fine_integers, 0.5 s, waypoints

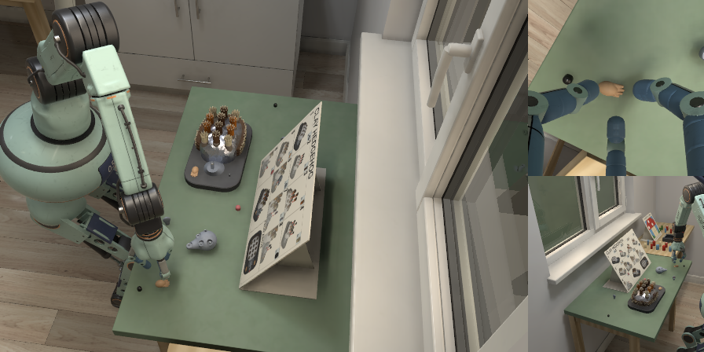R 277 -352 66, 0 0 -100, 99 14 0, 35, tips 0 -26 146, 22 13 147, -22 13 147. Base. Camera 587 -961 1210, -6 62 -78, 99 13 2
27721,-35224,6639,-20579,-23668,-19,3549,0,-2573,14636,2224,1304,14669,-2226,1290,14656,0,0,0

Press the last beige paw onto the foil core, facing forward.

27619,-36326,5735,-20757,-23604,60,3552,0,-2519,14633,2173,1286,14664,-2241,1287,14651,6,-18,0
